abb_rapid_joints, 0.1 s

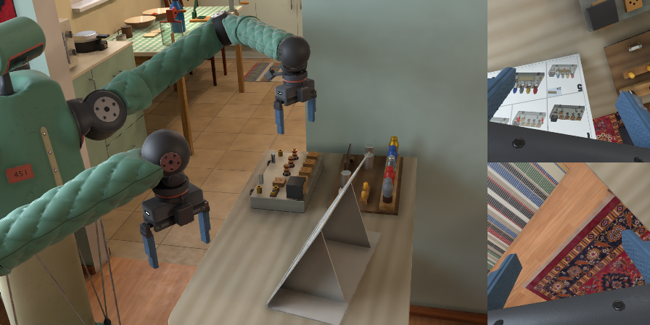R joints 89 17 -70 88 -92 110 -109, 797 68 330, 0 0 -100, 0 100 0, 110. L joints 32 108 -23 116 108 -92 19, 511 646 336, 0 0 -100, -1 100 0, 110. Torso joints 580. Base. Camera 1647 -379 972, -73 53 -44, 62 78 -8
T_ROB_R: MoveAbsJ [89.1,17.1,-69.7,88.3,-91.9,109.8,-109.4], vmax, fine, tool0;
T_ROB_R: g_MoveTo 110.0;
T_ROB_L: MoveAbsJ [32.0,108.3,-23.0,116.1,108.3,-92.0,18.6], vmax, fine, tool0;
T_ROB_L: g_MoveTo 110.0;
Set_torso [580.0];
Set_base [0.0,0.0,0.0];

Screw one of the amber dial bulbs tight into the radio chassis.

T_ROB_L: MoveAbsJ [32.3,109.1,-26.7,114.4,107.5,-89.4,20.1], vmax, fine, tool0;
Set_base [0.0,-0.1,0.0];
